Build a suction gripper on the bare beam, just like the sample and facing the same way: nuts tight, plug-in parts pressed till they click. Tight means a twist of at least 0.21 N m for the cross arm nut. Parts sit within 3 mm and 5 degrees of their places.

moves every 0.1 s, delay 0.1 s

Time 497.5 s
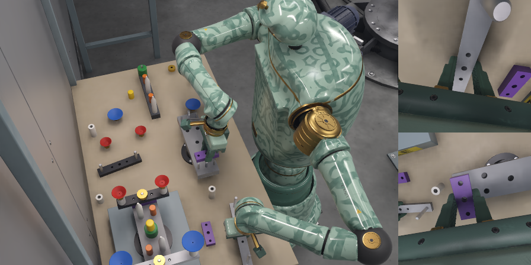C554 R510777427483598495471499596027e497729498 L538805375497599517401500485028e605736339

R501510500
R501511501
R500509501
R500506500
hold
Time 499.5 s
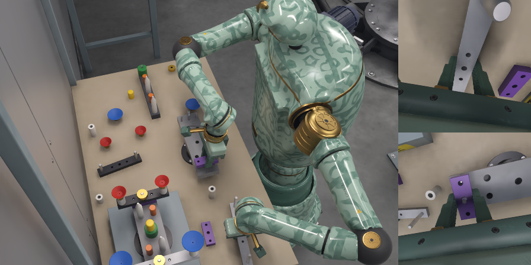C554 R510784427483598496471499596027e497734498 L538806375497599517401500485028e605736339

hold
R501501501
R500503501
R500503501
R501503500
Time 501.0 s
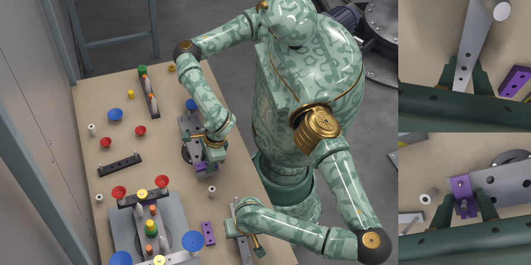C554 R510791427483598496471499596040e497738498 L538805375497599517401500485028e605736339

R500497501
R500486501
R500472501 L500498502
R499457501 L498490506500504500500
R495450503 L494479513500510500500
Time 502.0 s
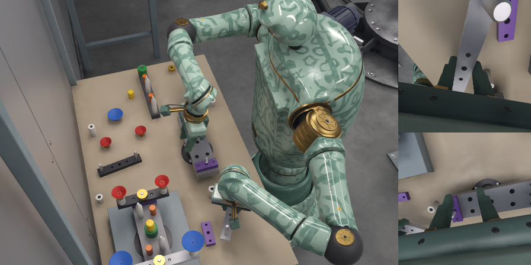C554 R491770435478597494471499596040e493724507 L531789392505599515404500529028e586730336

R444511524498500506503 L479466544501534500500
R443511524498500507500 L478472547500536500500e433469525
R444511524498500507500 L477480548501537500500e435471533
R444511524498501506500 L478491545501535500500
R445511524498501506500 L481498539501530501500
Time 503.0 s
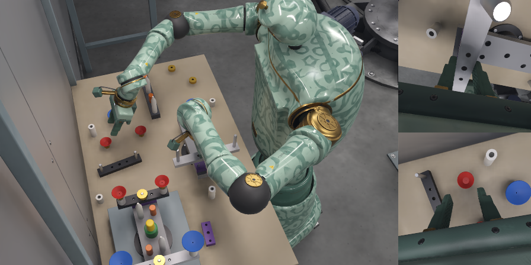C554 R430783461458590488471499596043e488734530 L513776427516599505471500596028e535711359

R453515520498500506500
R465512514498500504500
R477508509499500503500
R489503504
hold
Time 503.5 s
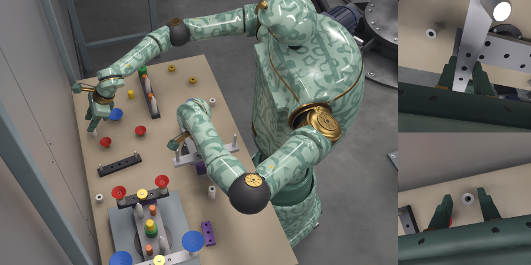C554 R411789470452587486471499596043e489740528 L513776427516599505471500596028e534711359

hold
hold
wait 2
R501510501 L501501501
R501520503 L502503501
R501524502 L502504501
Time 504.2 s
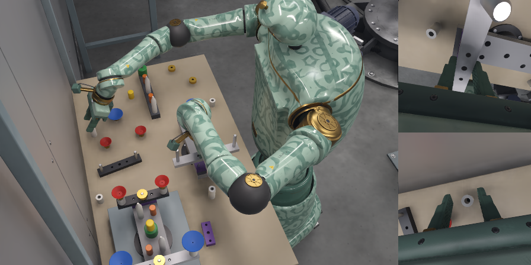C554 R411791470451586486471499596043e489741528 L513776427516599505471500596028e534712359

R500520501 L501503500
R501512500 L501505500
R501503500 L501507500
R501500500 L501509500
L500510500
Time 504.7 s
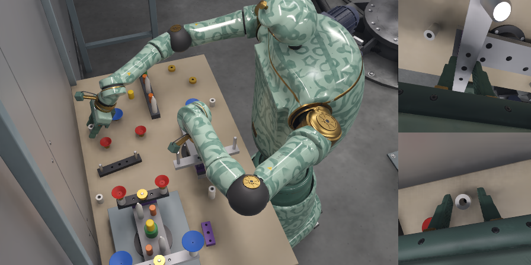C554 R411799470451586486470499596043e490746527 L514779427516599505471500596028e534713359

L501509500
L501506500
hold
L500500500
hold
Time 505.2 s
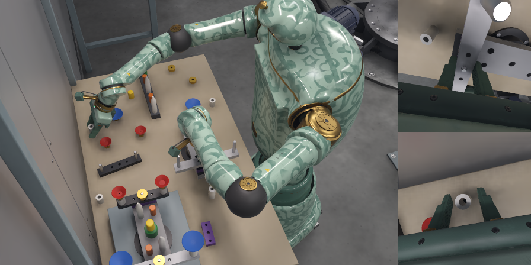C554 R411800470451586486470499596043e490746527 L514784427516599505471500596028e533716359

hold
hold
hold
L501498501
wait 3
R501499500500500500460 L501499500
R501499500500500500460 L501499500501501501500
R500499501500500500466 L501501500
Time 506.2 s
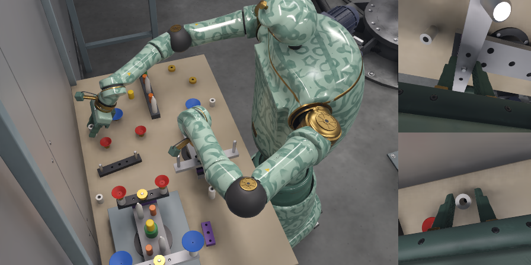C554 R411800470452586486470499596021e490746527 L514784427516599505471499596028e533716359

L501503500500500500500
L501504500
R501500500 L501503500
L501501500
hold
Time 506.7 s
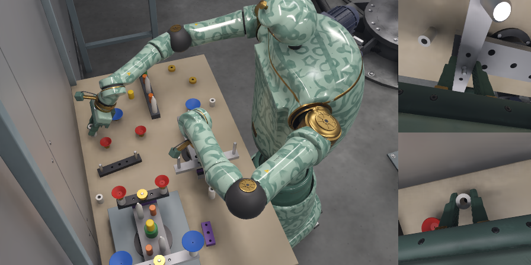C554 R410800470451586486470499596020e490746527 L514786427516599506471499596028e533717359

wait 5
L501501500
L501504500500500500513
R501500500
hold
hold
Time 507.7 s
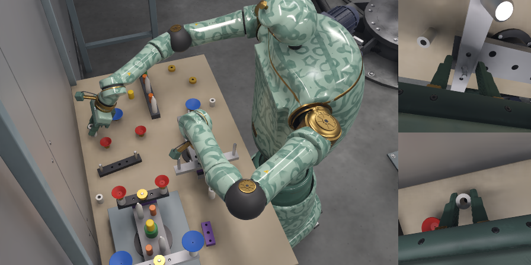C554 R411800470451586486470499596020e490746527 L514787427516599506471499596041e533718359

R502498500 L500498501
R504488500 L500487501
R507475498499498501500 L500474500500499500500
R521465494499493501500 L501462496500496500500
R535462489500489500500e498485525 L501458489500490501500
R546466485500486500500 L501475475499478502500
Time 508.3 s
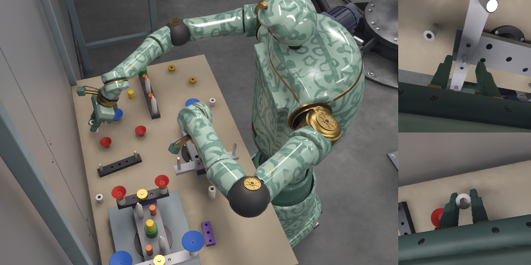C554 R415791469451586483466499594020e489742533 L514777426515599506469499595041e535713358

R552473483500484499500 L502498461497468503508
R554477482500483499500 L501512454497462503500
R555478482500483499500 L501515453496461502500
R555479482500483499500 L502517453495461502500
R555479483500482499500 L502519453495461502500
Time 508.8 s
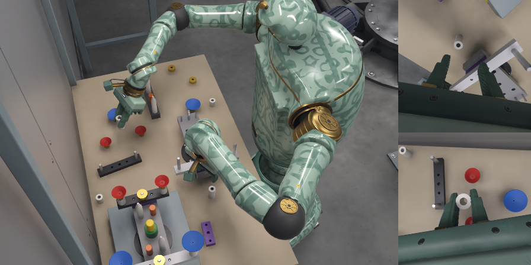C554 R442777460458586471441499581020e489736544 L514774406506599509422499562049e554716345

R556479483501482500500 L502525453495462501500
R556479482501483500500 L502530454495463501500
R556479482500483499500 L502532459495467501500
R556479482500482499500 L503530467495473500500
R556481483500482499500 L502522476496481500500
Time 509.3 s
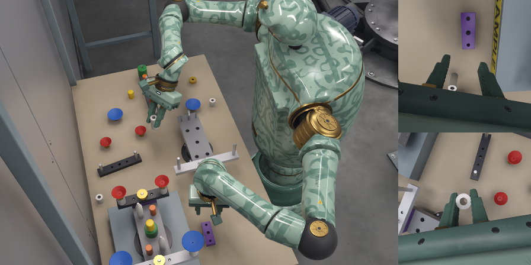C554 R472766450469586460419498558020e489729544 L515788383500600503400500499049e572725338

R557483483500482499500 L501515484498488500500
R559487482500482500500 L500507492499494500500
R560492482500482500500
R560497482500482499500
R559501482500482499500
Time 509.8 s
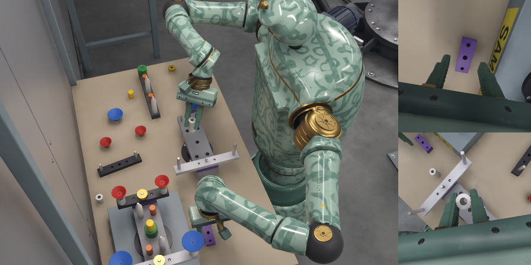C554 R503759441484587453404498529020e489724534 L515795375500600500402500478049e575728337

R556503483499483499500
R551503486499484499500
R538502490500488500500
R525501493500492500500
R513500496
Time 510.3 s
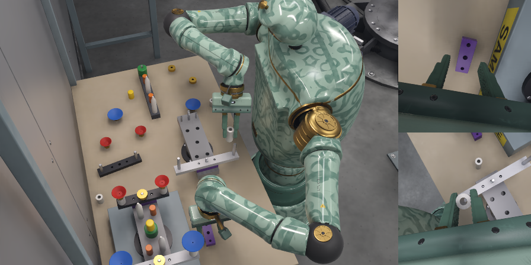C554 R530760433498587451400498501020e490724518 L515795375500600500402500478049e575728337

hold
hold
hold
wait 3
R499500500
hold
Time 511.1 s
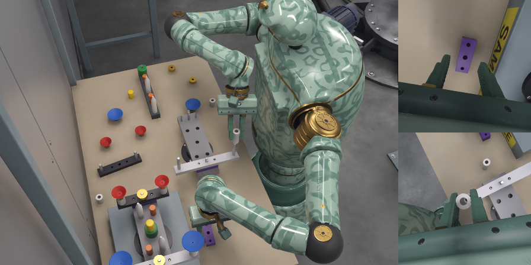C554 R533761431500587450400499497020e491724516 L515795375500600500402500478049e575728337

hold
hold
R501503500e500506498 L500511501
R501507500 L499521502e493502501
R501508500499500500500 L499524501e493501501
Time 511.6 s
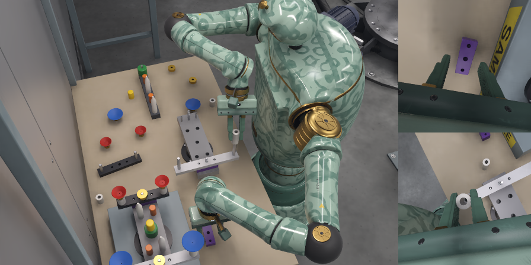C554 R533762431500587450400499497020e491725516 L515798376500600500402500478049e575728337

R501507500 L500520500
R501507500 L501512500
R501507500 L500504500
R500505501 L500501500
hold
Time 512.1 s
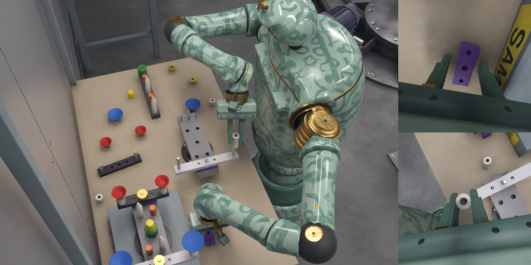C554 R533766431500587450400499497020e490729516 L514806376500600500402500478049e572729338

hold
L500499500500500500460
L500499500500500500460
L500499501500500500460
L501500501500500500490
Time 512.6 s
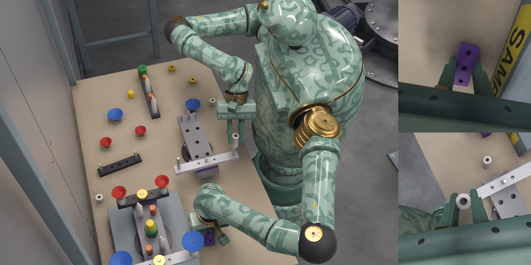C554 R533766431500587450400499497020e490729516 L514806376500600500402500478027e572729338

L501499500499500500490
L501499500500500500490
L500500500500500500500
L500500500
hold
hold
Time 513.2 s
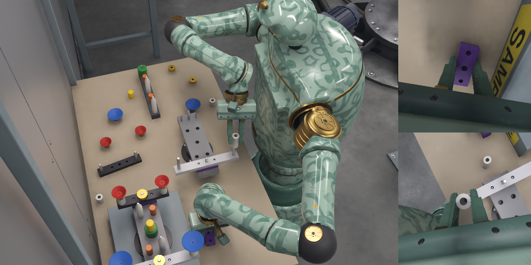C554 R533766431500586450400499497020e490729516 L514806376500600500402500478027e572729338

hold
R501507500
R501515500
R501521500
R500522500
R500519500
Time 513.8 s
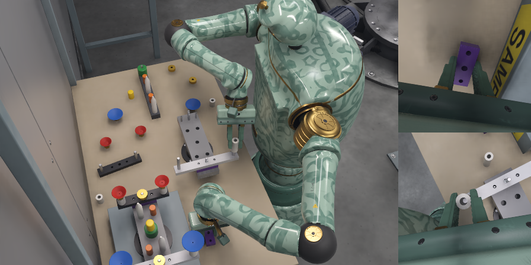C554 R533774431500587450400499497020e490732516 L514806376500600500402500478027e572729338

R501514500500500500514
R501508500
hold
hold
R500497501 L500497500
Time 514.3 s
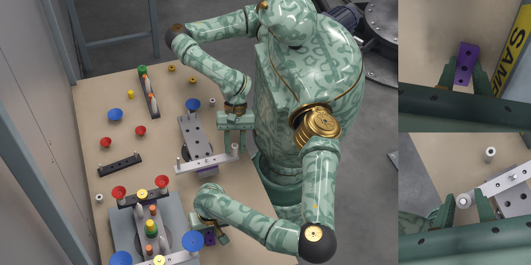C554 R533779431500587450400499497034e490737517 L514806376500600500402500478027e572729338

R500486501 L500486501
R500472501 L500472501
R499456502 L501456501
R496449506501500500500 L500446503
R484462522504500501500 L498446513501505500500
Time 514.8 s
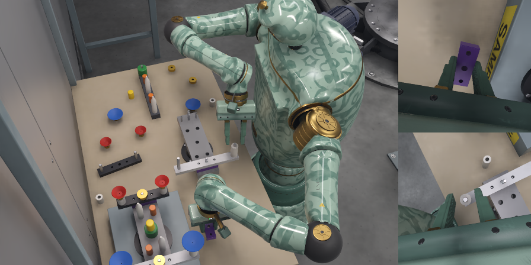C554 R532764432500587450400499497034e490729517 L514791376499600499402499478027e574727337

R471481538506500501522 L496452525501511500500
R464497548507500500500 L493470542500517499500
R461505551507500500500 L491486556499523499500e453479516
R461509552508500500500 L491495561500526500500e449481521
R462510552508500500500 L491496562501527500500e449484525
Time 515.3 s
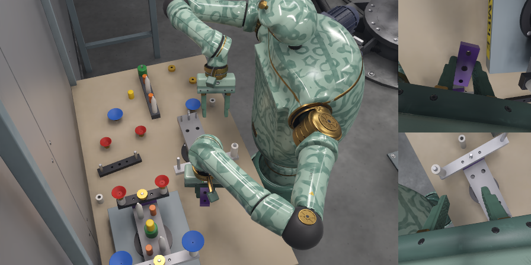C554 R516757453500591459400499497056e489722538 L511775395500600499400500507027e562718341

R462509552508500501500 L492497562501527500500e449486530
R462509552508500501500 L492497562501526500500
R461509552509501500500 L491497562501526500500
R461509552509501500500 L491497562501527500500
R462509552508500500500 L491498562501527500500
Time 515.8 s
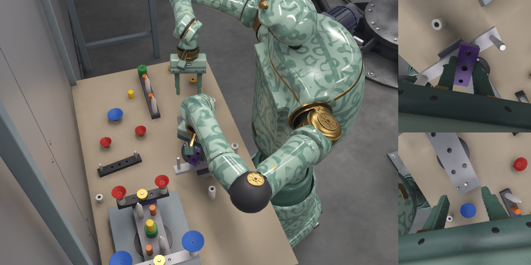C554 R495762481500596471400499498056e495722565 L506773428500600499416501554027e535710359

R462509552508500500500 L491499563501526500500
R462511552509500501500 L492502562501526500500
R462514551509500501500 L492504561501526500500
R464519549508501500500 L492505556502525501500
R465525547507501500500 L493505550502522501500
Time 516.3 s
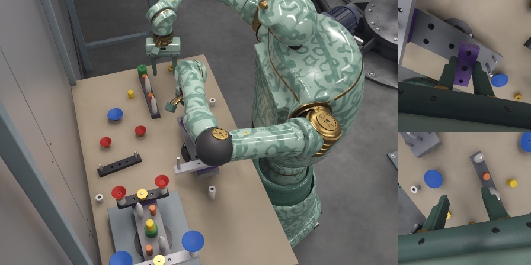C554 R475767508500599484400499497056e504721581 L502774460500600499451501587027e516708388

R466529546507500501500 L495504538501516501500
R466530546508500501500 L496503526500511500500
R468529544507500500500 L498501513
R471527540506500500500 L500500503501502500500
R478521531505500501500 L500500500
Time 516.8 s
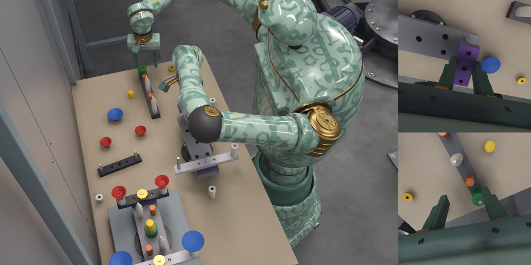C554 R457782532500600495400500498056e508725585 L499775475500600499471500596027e511709405

R485514521504500501500
R492508512503500501500
R498503504 L501499500
hold
hold
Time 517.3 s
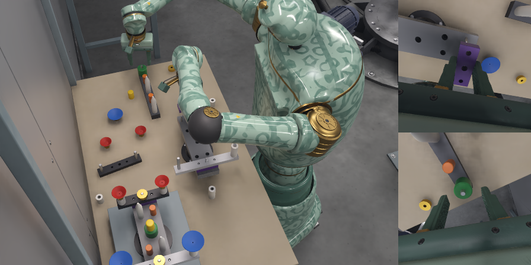C554 R451787540500600500400500498056e507726585 L499776475500600500471500596027e511709405

R502507501 L501502499
R503515502 L501504499500499500500
R502519501 L500504499
R501519500 L500503499
R501517500 L501505500
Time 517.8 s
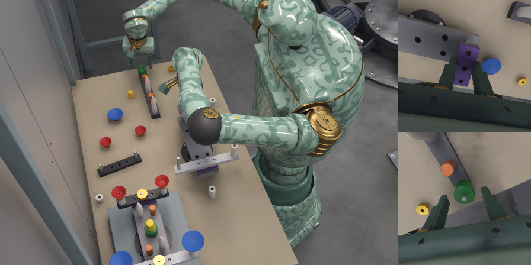C554 R452793540500600500400500498056e507729585 L499777475500600500470500596027e511710404

R501513500 L501507500
R501508500 L501510500
L501511500
R500500500 L501510500
L501506500
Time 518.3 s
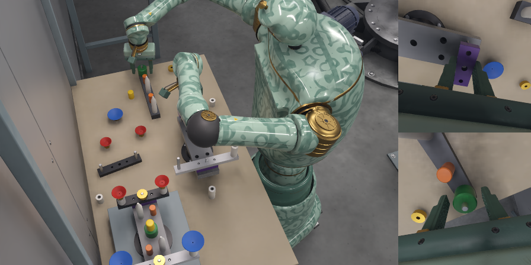C554 R452799540499600500400499498056e507732585 L499782475500600500470500596027e510713405

L501503500
hold
L501499500
hold
R501500500500500500460
R501499500500500500460
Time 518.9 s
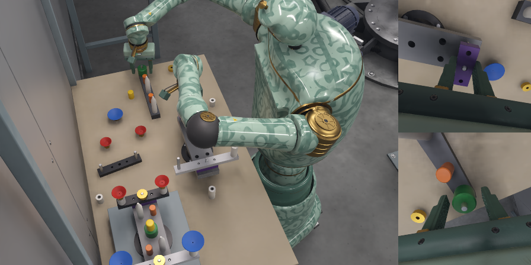C554 R452799540499600500400499498056e507732585 L499784475500600500471500596027e510714405

R501499500500500500460 L501500500
R501499500500500500490 L501502500
R501499500500500500490 L501504500
R500499500500500500490 L501504500
L501504500
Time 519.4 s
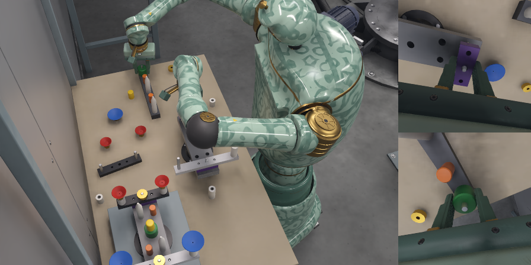C554 R452799540500600500400500498034e507732585 L499784475500600500471500596027e510714405

L501505500
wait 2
L501501500
L501498500
R501499500 L500497499
hold
R501499500 L500500499
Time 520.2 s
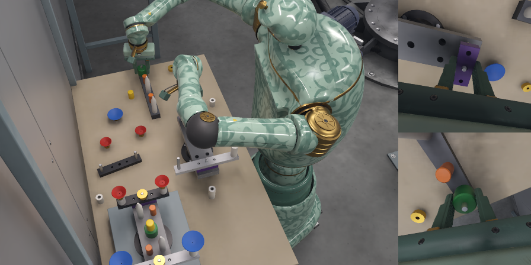C554 R452799540500600500400500498034e507732585 L499784474500600500471500596027e510714405

L500503500
L500504500
L501504500
hold
hold
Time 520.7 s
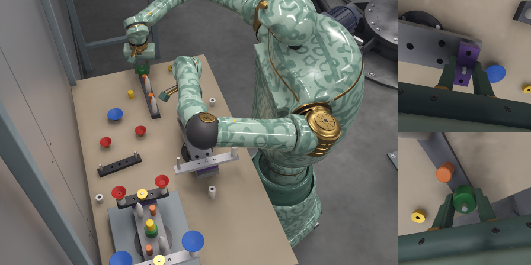C554 R452799540500600500400500498034e507732585 L499786474500600500470500596027e510715405

hold
L500505500
L501510500
L501512500
L501510500500500500513
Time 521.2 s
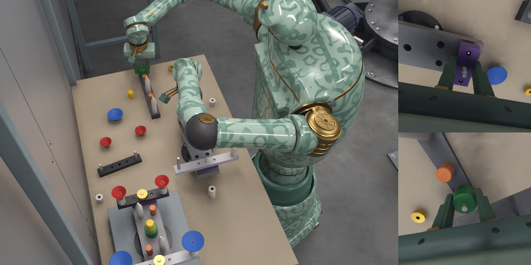C554 R452799540500600500400500498034e507732585 L499788474500600500471500596027e510716405

hold
hold
L500500499
R500497500 L500498499
R500485500 L500486500
